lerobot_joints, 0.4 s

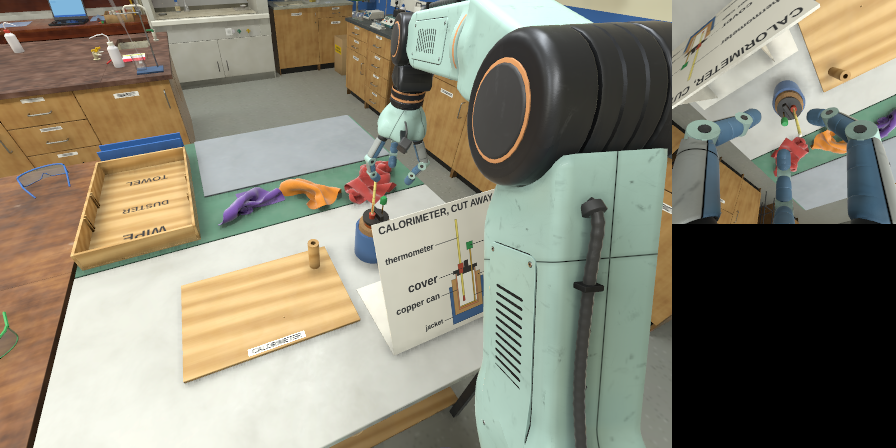R joints 19 21 76 3 77 -49, 519 -161 313, 5 1 -100, 87 50 5, 59, tips 0 -38 147, 33 19 146, -33 19 146. Torso joints 321. Base. Camera 44 177 679, 68 -29 -67, -40 -92 0
{"j1.pos": 18.5, "j2.pos": 21.3, "j3.pos": 76.1, "j4.pos": 3.0, "j5.pos": 76.5, "j6.pos": -48.9, "grip.pos": 42, "thumb_x.pos": 0.0, "thumb_y.pos": -37.8, "thumb_z.pos": 146.7, "index_x.pos": 32.7, "index_y.pos": 18.9, "index_z.pos": 146.5, "middle_x.pos": -32.7, "middle_y.pos": 18.6, "middle_z.pos": 146.5, "t1.pos": 321.4, "forward.pos": 0.0, "left.pos": 0.0, "turn_left.pos": 0.0}

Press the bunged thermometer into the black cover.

{"j1.pos": 18.7, "j2.pos": 19.8, "j3.pos": 78.2, "j4.pos": 2.6, "j5.pos": 76.4, "j6.pos": -49.0, "grip.pos": 42, "thumb_x.pos": 0.0, "thumb_y.pos": -38.0, "thumb_z.pos": 146.7, "index_x.pos": 33.2, "index_y.pos": 19.3, "index_z.pos": 146.4, "middle_x.pos": -33.1, "middle_y.pos": 18.7, "middle_z.pos": 146.4, "t1.pos": 321.4, "forward.pos": 0.1, "left.pos": 0.0, "turn_left.pos": 0.0}
